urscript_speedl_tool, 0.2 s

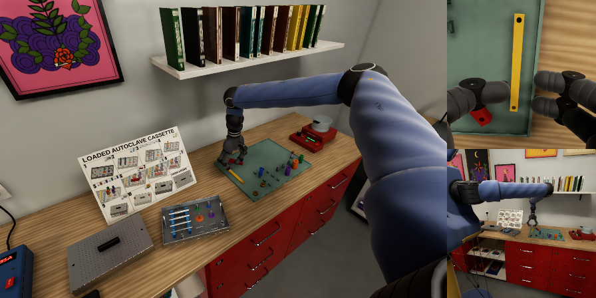R 46 676 791, -1 100 -1, -81 -1 -58, 22, tips 0 -23 158, 15 22 160, -15 22 160. Base. Camera 758, 0 59 81, 100 0 0

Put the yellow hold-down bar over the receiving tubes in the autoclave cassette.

speedl(in_tool([-0.005, -0.013, 0.019, 0.03, 0.01, 0.01]), a=5)
rq_move(218)
set_thumb([0.000, 0.000, 0.000])
set_index([0.000, 0.000, 0.000])
set_middle([0.000, 0.000, 0.000])
set_base([0.000, 0.000, 0.00])
